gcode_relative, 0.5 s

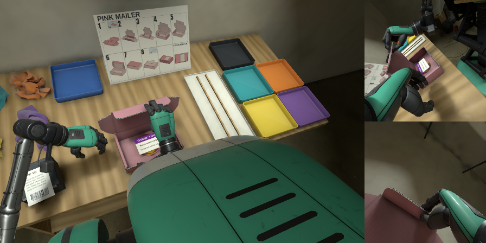R 468 -25 1016, 94 4 -33, 33 1 94, 0, tips 16 40 124, 24 51 125, 6 51 125, -11 43 56, -22 42 51. L 398 195 927, 1 0 -100, -3 100 0, 41, tips 15 -19 124, 21 -75 125, 4 -75 125, -13 -76 122, -27 -78 109. Base. Camera 39 103 1654, 45 -29 -84, -35 -93 13

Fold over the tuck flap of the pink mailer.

T1 G91 G1 X1.9 Y-0.3 Z4.3 A-0.1 B3.0 C0.2 S0.6
T1 M100 (thumb) -1.0 -3.9 3.0
T1 M100 (index) 0.8 1.8 1.2
T1 M100 (middle) 0.1 2.1 1.3
T2 G91 G1 X0.0 Y0.0 Z0.0 A0.0 B0.0 C0.0 S41.6
